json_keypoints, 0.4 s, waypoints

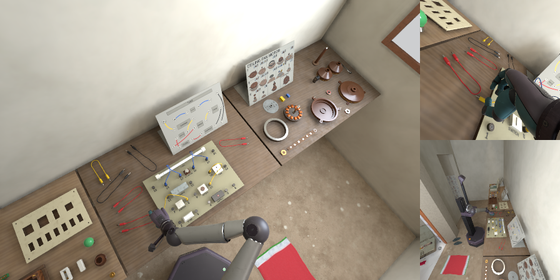R 492 138 71, 7 10 -99, 92 38 10, 11, tips 18 28 106, 18 65 108, 6 44 74, -10 40 66, -22 39 59. Base. Camera 355 14 1323, 35 -20 -91, -31 -95 9
{"arm": {"points": [483.7, 125.5, 190.2, 477.3, 132.0, 69.5, 505.9, 144.0, 72.7], "thumb": [17.9, 28.2, 106.1], "index": [17.6, 65.3, 107.8], "middle": [6.0, 43.5, 74.4], "ring": [-10.0, 40.5, 65.6], "little": [-21.6, 38.9, 59.1]}, "base": [0.0, 0.0, 0.000]}

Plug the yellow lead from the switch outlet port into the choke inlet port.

{"arm": {"points": [500.9, 106.9, 145.7, 489.9, 132.7, 28.0, 519.7, 141.0, 31.2], "thumb": [17.8, 28.0, 106.1], "index": [17.6, 65.1, 107.7], "middle": [6.0, 43.5, 74.6], "ring": [-10.0, 40.5, 65.3], "little": [-21.5, 38.9, 59.2]}, "base": [-0.4, -0.4, 0.000]}
